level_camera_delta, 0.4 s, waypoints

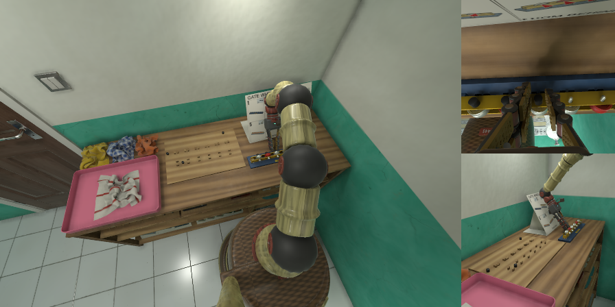R 265 884 580, 14 80 -59, 97 0 24, 23. Base. Camera 934, 0 86 52, 100 0 0

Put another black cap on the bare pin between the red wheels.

R491454507504500501500 B500500500
